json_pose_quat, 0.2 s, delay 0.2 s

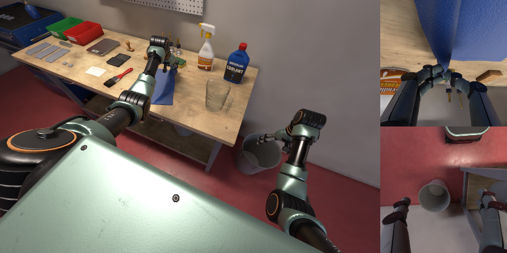R 544 -238 859, 0 0 -100, 0 100 0, 126, tips 0 -75 146, 12 74 147, -12 74 147. L 755 456 986, 56 16 -81, -20 98 6, 0, tips 0 9 144, 12 -10 145, -12 -8 145. Camera 117 30 1489, 48 23 -85, 43 -90 0
{"right": {"position": [0.544, -0.238, 0.859], "rotation": [0.001, -0.001, -1.000, 0.001], "gripper": 0.126, "thumb": [0.000, -0.075, 0.146], "index": [0.012, 0.074, 0.147], "middle": [-0.012, 0.074, 0.147]}, "left": {"position": [0.755, 0.456, 0.986], "rotation": [0.299, -0.086, 0.949, 0.058], "gripper": 0.000, "thumb": [0.000, 0.009, 0.144], "index": [0.012, -0.010, 0.145], "middle": [-0.012, -0.008, 0.145]}}

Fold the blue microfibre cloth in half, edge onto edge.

{"right": {"rotation": [0.001, 0.000, -1.000, 0.000]}, "left": {"position": [0.752, 0.533, 0.994], "rotation": [0.354, -0.113, 0.920, 0.125], "thumb": [0.000, 0.008, 0.144], "index": [0.012, -0.008, 0.145]}}
